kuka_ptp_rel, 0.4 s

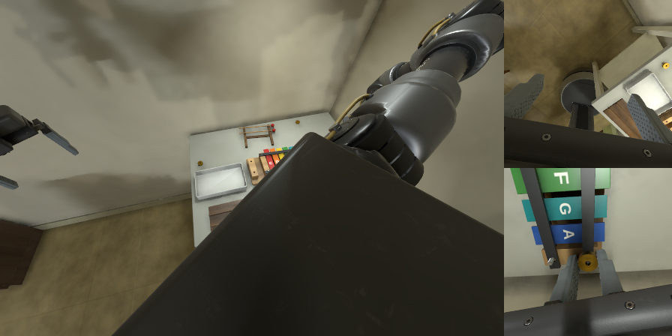R joints 28 105 -95 82 -24 20 -165, 107 -779 79, 0 0 -100, 90 -43 0, 24. L joints 117 6 -109 71 -84 30 152, 589 102 373, 0 0 -100, 0 -100 0, 110. Torso joints 786. Base. Head -49 57. Camera 96 -53 689, 36 -41 -84, -75 -66 0

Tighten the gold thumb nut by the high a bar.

R: PTP_REL {A1 4.79, A2 -0.06, A3 -2.54, A4 -0.48, A5 -2.52, A6 -0.30, A7 21.29}
R: GRIP(18.3)
L: PTP_REL {A1 -0.05, A2 0.07, A3 0.06, A4 0.17, A5 0.04, A6 -0.10, A7 0.13}
